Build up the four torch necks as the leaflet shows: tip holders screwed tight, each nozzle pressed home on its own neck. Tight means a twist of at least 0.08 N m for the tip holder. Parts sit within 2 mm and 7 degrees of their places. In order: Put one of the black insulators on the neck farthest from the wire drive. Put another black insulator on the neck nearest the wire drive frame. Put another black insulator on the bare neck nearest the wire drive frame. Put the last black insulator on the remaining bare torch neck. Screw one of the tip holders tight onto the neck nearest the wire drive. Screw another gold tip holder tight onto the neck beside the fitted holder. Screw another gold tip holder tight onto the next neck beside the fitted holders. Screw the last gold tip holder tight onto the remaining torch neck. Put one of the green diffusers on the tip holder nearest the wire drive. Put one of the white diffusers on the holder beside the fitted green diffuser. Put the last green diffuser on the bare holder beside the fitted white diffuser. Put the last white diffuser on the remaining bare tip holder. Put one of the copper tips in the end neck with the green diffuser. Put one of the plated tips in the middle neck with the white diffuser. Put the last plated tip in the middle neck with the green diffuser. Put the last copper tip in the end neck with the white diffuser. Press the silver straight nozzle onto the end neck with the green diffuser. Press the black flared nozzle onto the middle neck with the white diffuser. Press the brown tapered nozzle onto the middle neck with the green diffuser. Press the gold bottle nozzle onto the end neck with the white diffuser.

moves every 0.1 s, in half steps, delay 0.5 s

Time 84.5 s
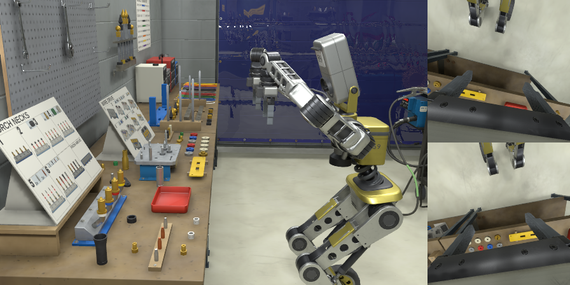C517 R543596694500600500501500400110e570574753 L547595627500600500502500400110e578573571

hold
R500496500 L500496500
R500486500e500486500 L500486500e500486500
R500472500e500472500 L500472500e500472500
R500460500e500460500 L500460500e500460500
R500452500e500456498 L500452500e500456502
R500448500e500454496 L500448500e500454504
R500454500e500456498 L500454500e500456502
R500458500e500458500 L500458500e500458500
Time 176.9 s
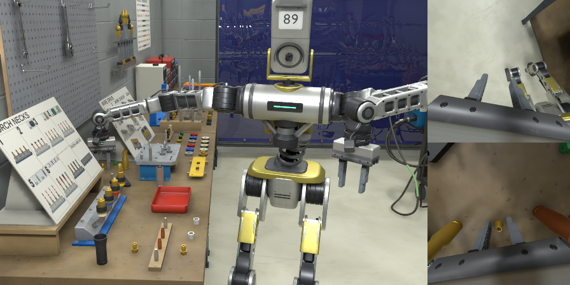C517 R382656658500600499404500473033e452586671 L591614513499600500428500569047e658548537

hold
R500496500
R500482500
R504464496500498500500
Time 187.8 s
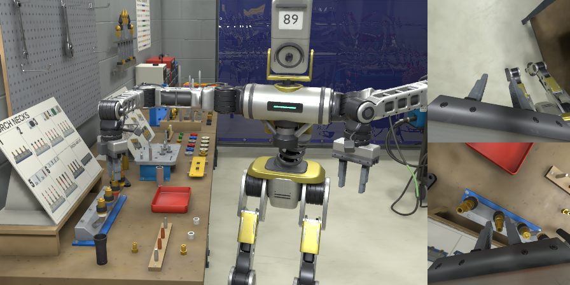C517 R419626558501600500565499424017e433573629 L591614513499600500428500569047e658548537

R498500502502586500500
R498500502502606500500
R498500502500610500500
R498500502500610500500
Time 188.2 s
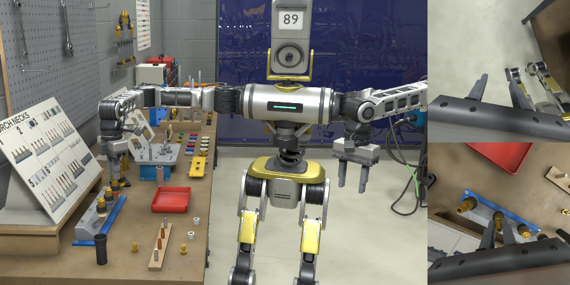C517 R419626558501600500564499423015e433573629 L591614513499600500428500569047e658548537

R498500502500612500500
R498500502500612500500
R498500502500612500500e500492500 Le500500500
R498500502500612500500
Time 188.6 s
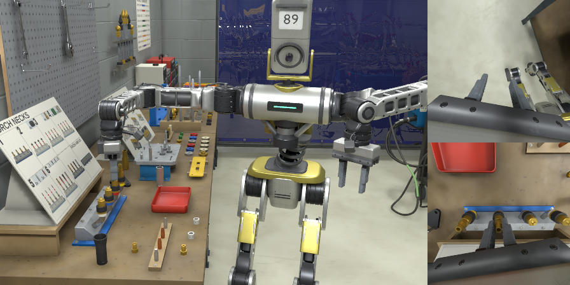C517 R419626557501600500500500400015e433574629 L591614513499600500428500569047e658548537

R500500502500610500500
R500500504500610500500
R500500504500612500500
R500500504500612500500
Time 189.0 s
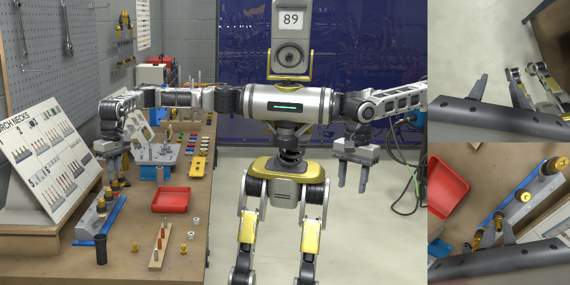C517 R419626557500600499428500431015e433573629 L591614513499600500428500569047e658548537

R500500504500610498500
R500500504500610498500
R500500504500612500500
R500498504502612500500
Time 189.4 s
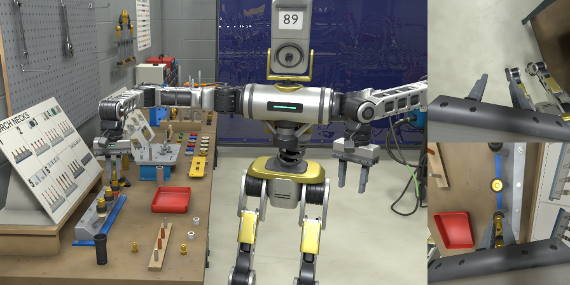C517 R419626557500600499400500504015e433573629 L591614513499600500428500569047e658548537

R502498504500612498500
R502498502500612498500
R502500502500610498500
R502500502500610498500
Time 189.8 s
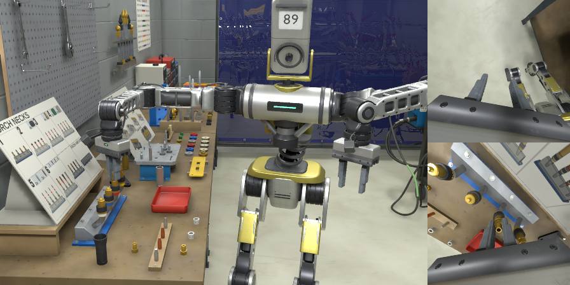C517 R418626557499600499426500567015e433573629 L591614513499600500428500569047e658548537

R502500502500610498500e500492500 Le500500500
R502500502500610498500
R500500502500610498500
R500500502500610498500
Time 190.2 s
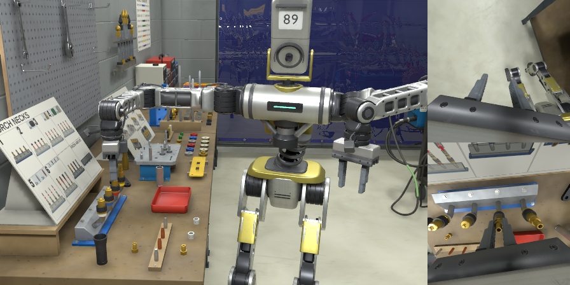C517 R418626558499600499508501600015e433574629 L591614513499600500428500569047e658548537

R500500502500602500500
R500500502500564500500
R500500502500524500500
hold
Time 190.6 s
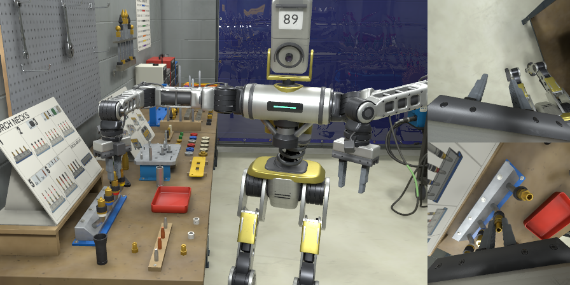C517 R419626558499600500577501563015e433573629 L591614513499600500428500569047e658548537

hold
R500500500500500500514
R500500500500500500512
hold
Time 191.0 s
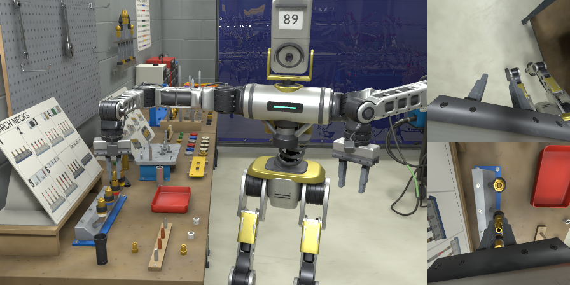C517 R419626558499600500598501519015e433573629 L591614513499600500428500569047e658548537

R500500500
R500500500500492500500
R500500500500454500500
R500500500500414500500
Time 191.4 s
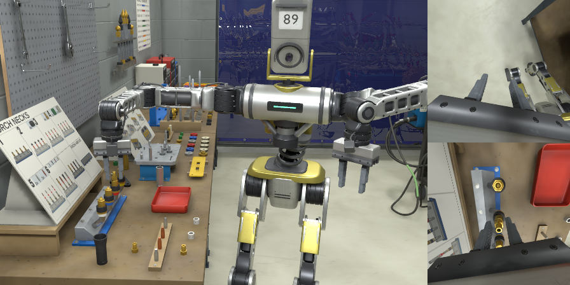C517 R419626558499600500598501519027e433573629 L591614513499600500428500569047e658548537

R500500500502394500500
R500498500500392500500
R500500500500390500500
R500500500500390500500
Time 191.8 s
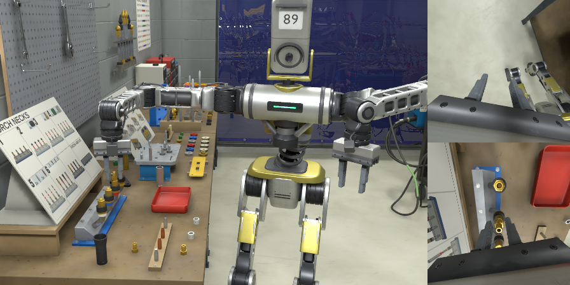C517 R419626558499600500595501532027e433573629 L591614513499600500428500569047e658548537

R500500500500390500500
R500500500500392500500
R500500500500392500500
R500500500500390500500e500494502
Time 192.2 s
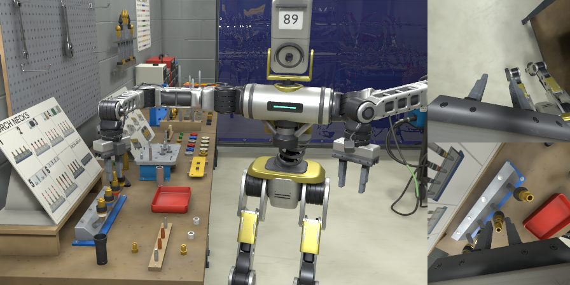C517 R419626558500600500544500590027e433574629 L591614513499600500428500569047e658548537

R500500500500390502500 Le502502500
R500500500500390500500e500496502 Le502506500
R500500500500390500500
R500498498498390500500
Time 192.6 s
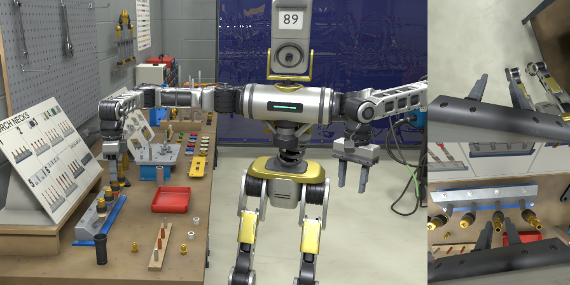C517 R418626558500600500466500594027e433574629 L591614513499600500428500569047e658548537

R500502500500390500500
R500500500500390500500
R500500500500390500500
R500500500500392500500
